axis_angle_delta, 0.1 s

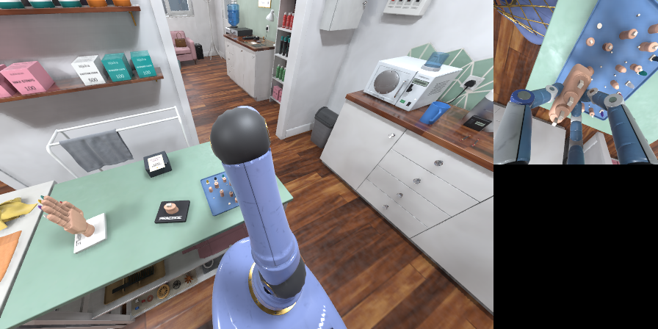R 440 -113 135, 1 0 -100, 100 1 1, 19, tips 0 -29 147, 8 7 144, -10 7 143. Base. Camera 13 117 732, 62 -30 -72, -43 -90 0

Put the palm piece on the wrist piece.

position: 0.0 0.0 0.0; rotation: 0.17 0.98 0.04 0.1; gripper: 0.4; thumb: 0.0 1.9 -0.8; index: 0.0 -1.4 -0.4; middle: -0.2 -1.1 -0.2
